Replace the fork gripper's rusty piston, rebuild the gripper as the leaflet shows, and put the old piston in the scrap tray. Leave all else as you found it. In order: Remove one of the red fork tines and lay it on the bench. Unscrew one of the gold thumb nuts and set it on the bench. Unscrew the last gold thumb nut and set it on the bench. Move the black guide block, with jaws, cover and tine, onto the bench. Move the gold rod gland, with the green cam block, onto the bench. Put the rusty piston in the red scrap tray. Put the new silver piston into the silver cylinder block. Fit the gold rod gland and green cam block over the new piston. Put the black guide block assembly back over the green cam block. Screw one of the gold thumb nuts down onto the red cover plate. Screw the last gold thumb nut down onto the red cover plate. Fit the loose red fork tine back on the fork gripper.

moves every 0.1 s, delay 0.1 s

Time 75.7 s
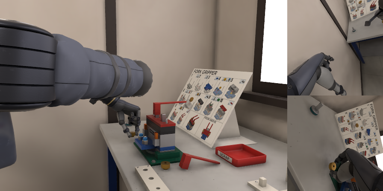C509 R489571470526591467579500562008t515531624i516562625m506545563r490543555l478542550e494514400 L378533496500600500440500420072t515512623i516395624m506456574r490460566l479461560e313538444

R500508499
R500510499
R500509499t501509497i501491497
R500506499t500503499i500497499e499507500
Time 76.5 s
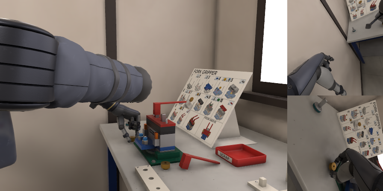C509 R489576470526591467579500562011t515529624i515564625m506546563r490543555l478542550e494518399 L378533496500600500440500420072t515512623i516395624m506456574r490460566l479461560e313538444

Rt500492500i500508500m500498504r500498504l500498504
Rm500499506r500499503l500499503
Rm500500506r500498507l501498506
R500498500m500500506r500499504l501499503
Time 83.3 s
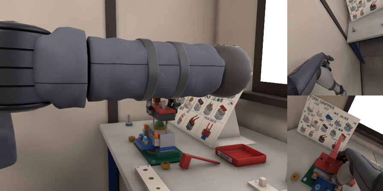C509 R513543445492597524595500532044t516517625i521576625m504576625r488576621l473575609e535507357 L378533496500600500440500420072t515512623i516395624m506456574r490460566l479461560e313538444

hold
hold
R500498499
hold
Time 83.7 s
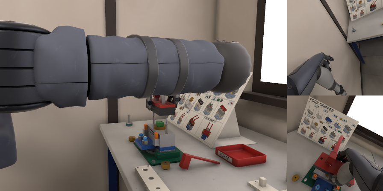C509 R513540445492597524595500532044t516517625i521576625m504576625r488576621l473575609e535506357 L378533496500600500440500420072t515512623i516395624m506456574r490460566l479461560e313538444

hold
R497494507e498496506
R494492516e493494515
R490493529e487494527
R487495539e482497534
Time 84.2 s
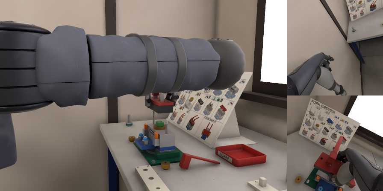C509 R511539450491597524595500532044t516517625i521576625m504576625r488576621l473575609e534505360 L378533496500600500440500420072t515512623i516395624m506456574r490460566l479461560e313538444

R486496543501499500500e479496535
R486499542e477497534
R487501541e474499534
R487505539t501540487i499478495e474501530
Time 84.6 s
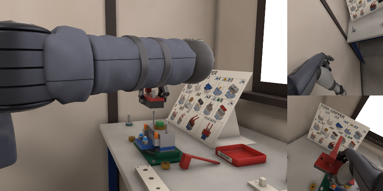C509 R505539469491597524594501533044t516517625i521576625m504575625r488575621l473575609e524504375 L378533496500600500440500420072t515512623i516395624m506456574r490460566l479461560e313538444

R489517533501500500500e478507524
R492529526e481516518
R494537521e483520514
R494538520e482519513
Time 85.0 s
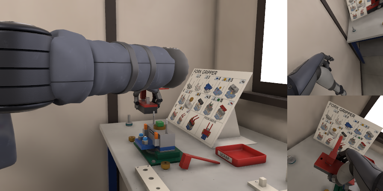C509 R501549483490596525594501533044t516517625i521576625m504575626r488575621l473575609e514507387 L378533496500600500440500420072t515512623i516395624m506456574r490460566l479461560e313538445

R493538520e479518515
R493536519e479518512
R494528514e482514510
R497518509e487509507
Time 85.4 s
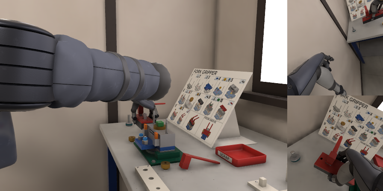C509 R498566492490596525594501533044t516517625i521576625m504575626r488575621l473575609e505515393 L378534496500600500440500420072t515512623i516395624m506456574r490460566l479461560e313538444

R499507504e494504502
R499501500501500500500e499501501
Re501499500
hold
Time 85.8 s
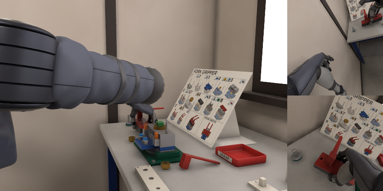C509 R497570494490596525594501533044t516517625i521576625m504575626r488575621l473575609e501518395 L378533496500600500440500420072t515512623i516395624m506456574r490460566l479461560e313538444

hold
hold
Rt500540486m500487497
R500496499
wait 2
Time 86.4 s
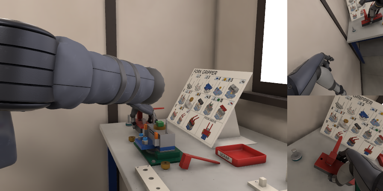C509 R497570494490596526594501533044t515517625i521576625m503576626r488575621l473575609e501518395 L378534496500600500440500420072t515512623i516395624m506456574r490460566l479461560e313538444

hold
R500502499
R499507499
R499509499501500499500
R499510499t500531491i500483496m501490497r500496500
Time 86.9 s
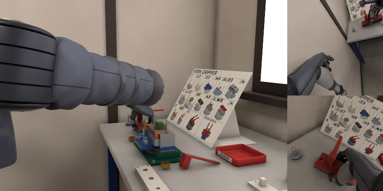C509 R497573494491596526594500533044t515517625i521576625m503576626r487575621l472575609e501519395 L378534496500600500440500420072t515512623i516395624m506456574r490460566l479461560e313538444

R500507499t500511498i500494499m500496499r500499500l500499500
Rt500499500i500501500m500501500r500501500l500501500
Rt500498500i500503500m500503500r500503500l500503500
R500500499t500498500i500504500m500504500r500504500l500504500
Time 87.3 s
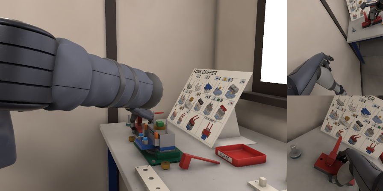C509 R497575494491596526594499533046t515515625i521576625m503576626r487575621l472575609e500521395 L378533496500600500440500420072t515512623i516395624m506456574r490460566l479461560e313538444

Rt500497500i500504500m500505500r500505500l500505500
Rt500489499i500511500m500510500r500511500l500512500
Rt500490500m500509500r500511500l500511500
Rt500494500i500506500r500507500
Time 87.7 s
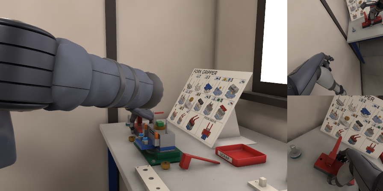C509 R497575494491596527594499533062t515508624i521585626m503584626r487585622l472586610e500521395 L378533496500600500440500420072t515512623i516395624m506456574r490460566l479461560e313538444

Rt500499500l500503499
Rt500501500m501501499l500501500
Rt500501500m501501499
hold
hold
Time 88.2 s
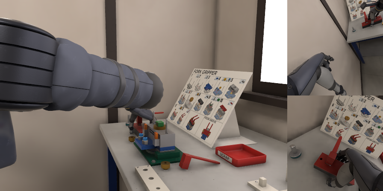C509 R497575494491596526594499533069t515505624i521588626m504588625r487589621l472590609e500521395 L378533496500600500440500420072t515512623i516395624m506456574r490460566l479461560e313538444

R500501501
hold
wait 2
R501496498
R501491497
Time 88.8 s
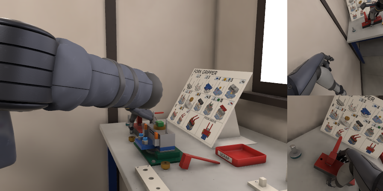C509 R497575494492596526594499533069t515505624i521588626m504589625r487589621l472591609e500521395 L378533496500600500440500420072t515512623i516395624m506456574r490460566l479461560e313538444

R502484496
R502480495
R502482495e508489497
R501487496e506490498
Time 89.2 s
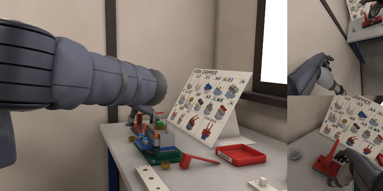C509 R498569492491596527594499533069t515505624i521588626m504589625r487589621l472591609e503519394 L378533496500600500440500420072t515512623i516395624m506456574r490460566l479461560e313538444

R500494498
hold
hold
Ri500501500m500499500
Rt500496500i499505500m500488498r500493499l500499500
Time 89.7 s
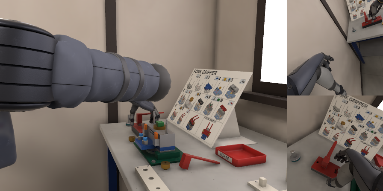C509 R498566491491596526594499533069t515505624i521588626m504589625r487589621l472591609e505516393 L378533496500600500440500420072t515512623i516395624m506456574r490460566l479461560e313538444

Rt500490500i497512500m500469483r500475491l503481502
Rt500485499i495515498m501458461r502456470l506456490
Rt500487499i495512498m502469455r502461453l507449465
Rm502486468r502477455l503469452
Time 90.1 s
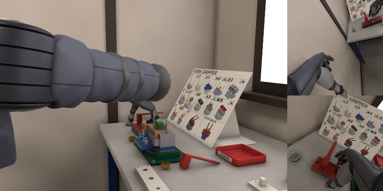C509 R498566491491596526594499533068t515496624i518600625m505558608r487563611l475570610e505516393 L378533496500600500440500420072t515512623i516395624m506456574r490460566l479461560e313538444

Rm501497486r501494474l501491462
Rm500499495l499502483
Rt500499500l500501496
R501497496499500500500t500501501i500498501r500500499l501500498
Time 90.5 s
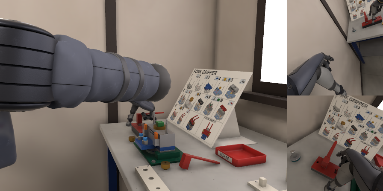C509 R498566491491596526594499533071t515488623i515606624m506544576r490540568l478538563e505516393 L378533496500600500440500420072t515512623i516395624m506456574r490460566l479461560e313538444

R503493490498500499500r500500499l501500498
R507485480497500499500t500504501i500496501
R510478469495501498500t500507502i500497501l500501499
R512474461494501497500t500521503i500484503m500500498r500500498l500501498
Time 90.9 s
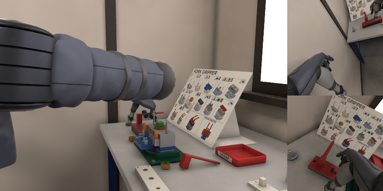C509 R500563487492597524594499533068t515490623i515602625m506544574r490540566l479538560e509514391 L378534496500600500440500420072t515512623i516395624m506456574r490460566l479461560e313538444

R512472458493501497500t500506501i500498500m501500500r500500499l500501500e526482477
R513476456492501497500t500506500i500493500m500500501e525483475
R514483453492501497500t500508500i500491501m500500499r500500499l501500500e524485474
R515489452492501497500t500497499i500502499m500500501r500500501l500500501
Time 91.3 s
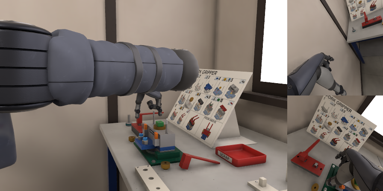C509 R505552469497599515595498532052t515502626i515594626m507543574r490540565l478540559e520508381 L378533496500600500440500420072t515512623i516395624m506456574r490460566l479461560e313538444

R515493452491501497500t500503499i500497499
R513494459492501498500t500503499i500499498m500500501
R509496471494501498500t500507499i500493499
R504498483t500509500i500491500m500500499r500500499l501500499
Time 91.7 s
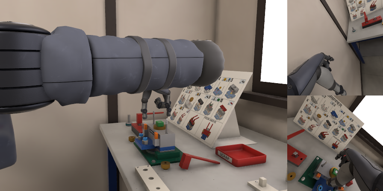C509 R512548448502600504595497531045t515506625i515588626m507543575r490540566l478539560e529504369 L378533496500600500440500420072t515512623i516395624m506456574r490460566l479461560e313538444

Rt501527496i502473496m500500497r500500497l501500497
R501500499t500504500i500495500m499500500r500501500l501500500
Rt500494500i500506500m500500501r500500501
hold
